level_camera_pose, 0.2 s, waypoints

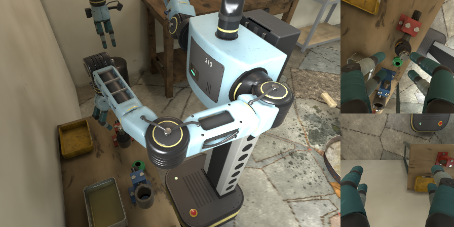R -271 444 867, 0 100 0, 41 0 -91, 112, tips 19 -66 131, 19 66 131, -19 66 131, -19 -66 131. L -199 570 514, 0 100 0, 71 0 71, 40, tips 19 28 131, 19 -28 131, -19 -28 131, -19 28 131. Base. Camera 778, 0 72 69, 100 0 0
R432611467500600500541500409112t500500500i500500500m500500500r500500500 L450643379500600500571500571040t500500500i500500500m500500500r500500500 B500500500

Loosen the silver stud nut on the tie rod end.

L451643378500600500584500555040
